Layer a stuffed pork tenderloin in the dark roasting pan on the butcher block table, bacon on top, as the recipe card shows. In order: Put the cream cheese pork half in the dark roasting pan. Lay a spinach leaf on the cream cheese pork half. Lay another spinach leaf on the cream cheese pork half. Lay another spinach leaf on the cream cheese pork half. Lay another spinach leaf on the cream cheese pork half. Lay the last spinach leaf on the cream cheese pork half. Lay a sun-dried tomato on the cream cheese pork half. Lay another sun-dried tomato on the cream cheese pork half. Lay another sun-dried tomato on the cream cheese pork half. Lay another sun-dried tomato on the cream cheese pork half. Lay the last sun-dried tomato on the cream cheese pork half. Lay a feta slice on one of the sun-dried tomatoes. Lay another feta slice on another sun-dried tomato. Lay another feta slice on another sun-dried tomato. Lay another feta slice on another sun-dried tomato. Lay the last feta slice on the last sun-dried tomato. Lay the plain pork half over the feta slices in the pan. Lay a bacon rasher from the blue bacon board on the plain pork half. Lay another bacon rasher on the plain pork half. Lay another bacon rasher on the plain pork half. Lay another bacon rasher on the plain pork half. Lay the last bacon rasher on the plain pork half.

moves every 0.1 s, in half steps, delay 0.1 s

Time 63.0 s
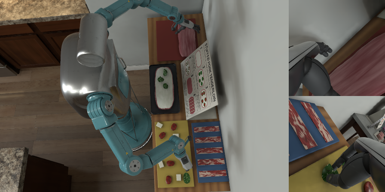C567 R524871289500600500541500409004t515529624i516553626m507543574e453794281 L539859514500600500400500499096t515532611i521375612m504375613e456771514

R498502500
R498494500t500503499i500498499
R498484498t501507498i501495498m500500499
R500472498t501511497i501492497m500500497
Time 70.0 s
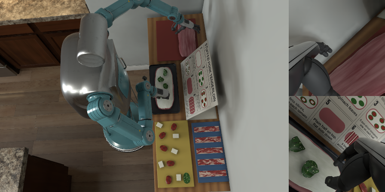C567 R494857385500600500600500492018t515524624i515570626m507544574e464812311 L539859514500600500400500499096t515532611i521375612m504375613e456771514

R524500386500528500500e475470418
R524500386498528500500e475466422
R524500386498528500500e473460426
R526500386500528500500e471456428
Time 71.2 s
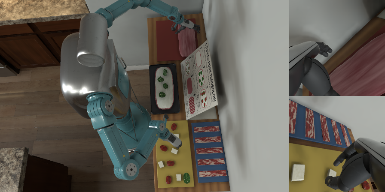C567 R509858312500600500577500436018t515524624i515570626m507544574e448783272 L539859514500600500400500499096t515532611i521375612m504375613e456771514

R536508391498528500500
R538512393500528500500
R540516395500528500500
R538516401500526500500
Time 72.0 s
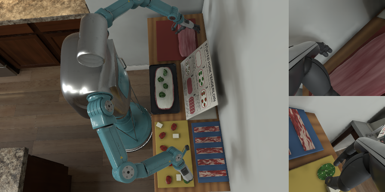C567 R523863272500600500549500413018t515524624i515570626m507544574e449782272 L539859514500600500400500499096t515532611i521375612m504375613e456771514

R504502492
hold
hold
R500514502500502500500
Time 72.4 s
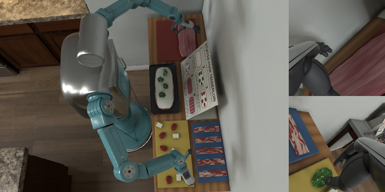C567 R524863269500600500547500412018t515524624i515570626m507544574e449782272 L539859514500600500400500499096t515532611i521375612m504375613e456771514

R500528504500506500500
R498534504
R498534502500504500500
R500528500
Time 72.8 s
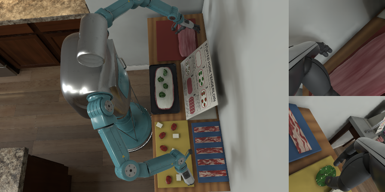C567 R524869270500600500545500411018t515524624i515570626m507544574e451786275 L539859514500600500400500499096t515532611i521375612m504375613e456771514

R500520502
hold
hold
hold
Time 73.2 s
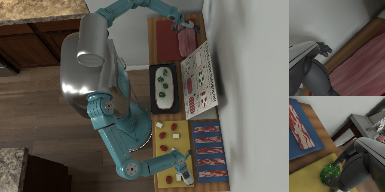C567 R524871270500600500544500410018t515524624i515569625m507544574e451787276 L539859514500600500400500499096t515532611i521375612m504375613e456771514

R498506500500500500500t500502500i500497500
Rt500504500i500495500
Ri500495500
Rt500504500i500494500
Rt500504500i500494500
Rt500504500i500493500
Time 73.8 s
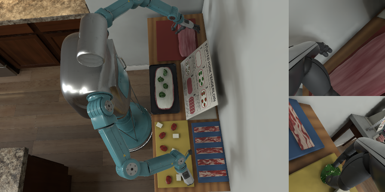C567 R524871270501600500544499410013t515527624i515565626m507544574e451787275 L539859514500600500400500499096t515532611i521375612m504375613e456771514

R498506502t500504500i501492499
Rt500504500i501491499
Rt500504500i501492499
Rt500504500i501494500
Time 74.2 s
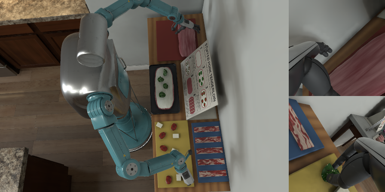C567 R524871270501600500544499410005t515531624i516557626m507544574e451787276 L539859514500600500400500499096t515532611i521375612m504375613e456771514

Rt500505500i501494500
Rt500505500i501494499
Ri501493498
R500500500i500497499
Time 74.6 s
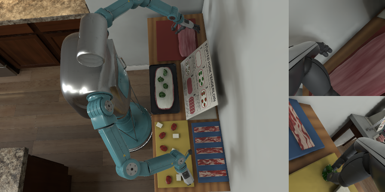C567 R524871270500600500544500410000t515533625i517553626m507544574e451787275 L539859514500600500400500499096t515532611i521375612m504375613e456771514

R500492498t501508497i501495498m500500499e500486494
R500478498t502511496i502491497m500500497
R500466500t502512496i502489496
R500464502m500500497
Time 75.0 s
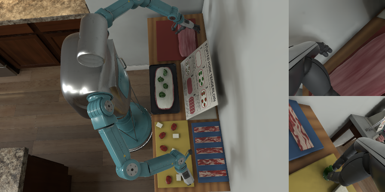C567 R524868270500600500544500410000t515535624i517550625m507544572e451784274 L539859514500600500400500499096t515532611i521375612m504375613e456771514

R500466500m500500497
R500480500m500500497
R500492500m500500497
Rm500500497
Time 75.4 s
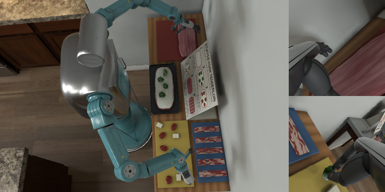C567 R524863270500600500544500410000t515535624i517550625m507544568e450782272 L539859514500600500400500499096t515532611i521375612m504375613e456771514

Rm500500497
Rm500500497
hold
R498500504500498500500m500501498
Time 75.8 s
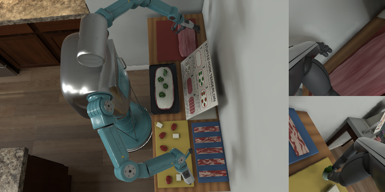C567 R524863270500600500544500410000t515535624i517550625m507544564e450782272 L539859514500600500400500499096t515532611i521375612m504375613e456771514

R494496524500494500500
R485492546500486500500
R477488570500480500500
R471484588500474500500
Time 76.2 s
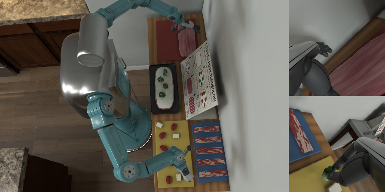C567 R523862275500600500549500413000t515535624i517550625m507545563e449781272 L539859514500600500400500499096t515532611i521375612m504375613e456771514

R470484600500470500500
R470486604500470502500
R470488608500468502500
R472488610502468500500e512516512
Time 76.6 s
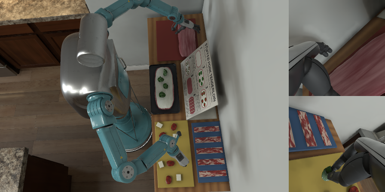C567 R516858298500600499568499426000t515535624i517550625m507545563e448782272 L539859514500600500400500499096t515532611i521375612m504375613e456771514

R474492612502468500500
R476494612500468500500
R478500612500468500500
R480502614500468500500
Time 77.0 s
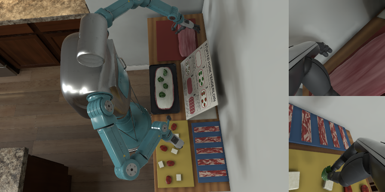C567 R510856322501600499583499444000t515535624i517550625m507545563e452789277 L539859514500600500400500499096t515532611i521375612m504375613e456771514

R482500614500468502500e531544546
R482500614500468502500e533542551
R484502612500468500500e531542554
R482502612502468500500e531540560
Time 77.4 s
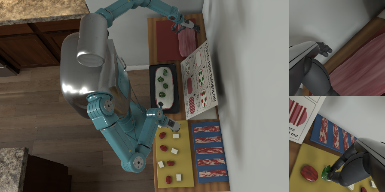C567 R506856346500600499594500465000t515535624i517550625m507545563e458799288 L539859514500600500400500499096t515532611i521375612m504375613e456771514

R482502614502468500500e531538564
R482502614500468500500e529534568
R482500612500468500500e529530572
R482500608500470500500e527526572
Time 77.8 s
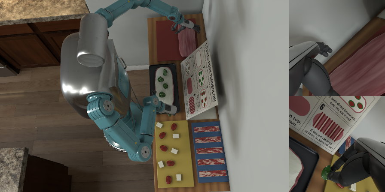C567 R503857370500600499599499488000t515535624i517550625m507545563e465807303 L539859514500600500400500499096t515532611i521375612m504375613e456771514

R485516594500474500500e517524564
R487532574502482500500e507520552
R491540544502490500500
R496538518
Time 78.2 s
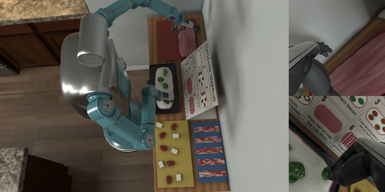C567 R500861388500600499600500505000t515535624i517550625m507545563e467811314 L539859514500600500400500499096t515532611i521375612m504375613e456771514

R498524504
R500510500
hold
hold
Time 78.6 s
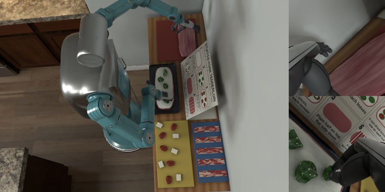C567 R499866389501600500600499506000t515535624i517550625m507545563e466812315 L539859514500600500400500499096t515532611i521375612m504375613e456771514

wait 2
Rt501507498i500497499m500500502
Rt501497499i499511501m500500506
Rt501490500i498519501m500499510
Rt500488500i498518499m500499508
